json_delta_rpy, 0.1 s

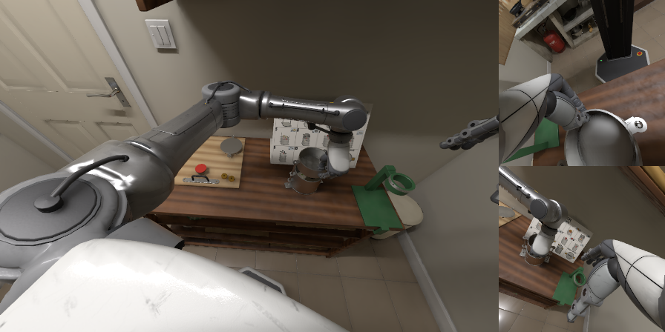R 463 -252 422, 0 0 -100, 97 25 0, 104, tips 9 -10 133, 25 112 135, 7 113 135, -11 113 131. L 562 -51 165, 22 15 -96, 79 55 26, 0, tips 17 -42 134, 18 -55 135, 7 -49 68, -12 -46 60. Base. Head 25 51. Camera 125 30 657, 57 27 -78, 43 -90 0

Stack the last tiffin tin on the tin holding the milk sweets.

{"left": {"position": {"x": 0.4, "y": 0.0, "z": -1.7}}}
